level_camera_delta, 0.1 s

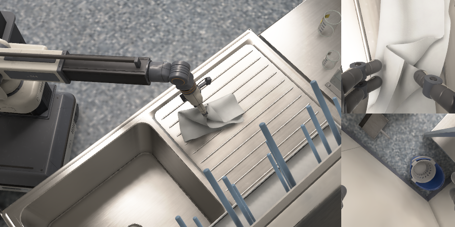R -846 1395 255, 0 100 0, 100 0 -9, 126, tips 0 -75 146, 12 74 147, -12 74 147. L 108 1472 691, 34 94 -7, 43 -22 -88, 39, tips 0 28 145, 12 -27 146, -12 -27 147. Camera 2418, 0 91 41, 100 0 0

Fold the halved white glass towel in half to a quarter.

R500500500500500500500 L498500499503508497493t500495500i500504500m500505500
